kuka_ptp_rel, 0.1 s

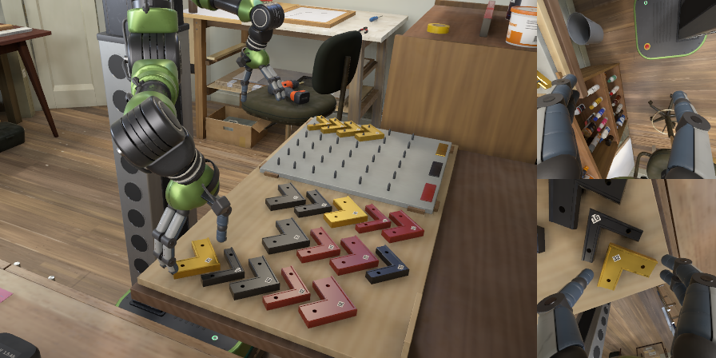R joints 55 9 85 35 -115 62, 357 -522 944, 2 -2 -100, -32 -95 2, 93, tips 0 -55 145, 12 55 147, -12 55 147. L joints -11 -51 133 1 -106 -3, 136 202 956, 26 -10 -96, -94 22 -27, 126, tips 0 75 145, 12 -74 147, -12 -74 147. Torso joints 801. Base. Camera 713 -1052 1420, -35 81 -48, 91 41 3

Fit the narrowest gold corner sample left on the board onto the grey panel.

R: PTP_REL {A1 0.11, A2 0.08, A3 -0.73, A4 -0.21, A5 0.49, A6 -0.50}
R: GRIP(93.6)
L: PTP_REL {A1 0.07, A2 -0.01, A3 0.00, A4 -0.03, A5 0.02, A6 -0.08}
